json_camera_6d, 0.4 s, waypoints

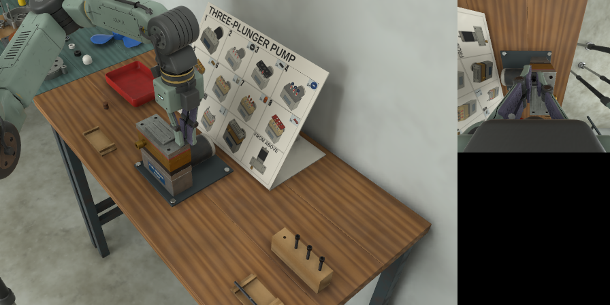R -95 -35 998, 1 73 68, -78 43 -45, 9. Base. Camera 826, -1 -72 -69
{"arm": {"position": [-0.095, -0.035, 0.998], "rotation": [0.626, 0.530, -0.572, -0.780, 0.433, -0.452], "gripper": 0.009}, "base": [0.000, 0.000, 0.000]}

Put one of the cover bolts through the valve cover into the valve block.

{"arm": {"position": [-0.094, -0.036, 0.998], "rotation": [0.626, 0.530, -0.572, -0.780, 0.433, -0.451], "gripper": 0.024}, "base": [0.000, 0.000, 0.000]}
